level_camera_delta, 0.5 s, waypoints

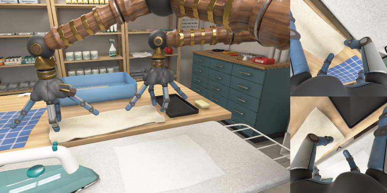R 54 344 808, 1 100 -1, 41 -1 -91, 54, tips 0 -37 179, 144 0 159, 0 37 179, -144 0 159. L -339 345 659, -1 100 5, 31 6 -95, 54, tips 0 37 179, 146 0 157, 0 -37 179, -144 0 160. Camera 424, -1 35 94, 100 2 0

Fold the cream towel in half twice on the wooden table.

R498552498500500501501t500501500i502500498m500499500r497500498 L494552499500499500501t500499500i500500500m500501500r497500498
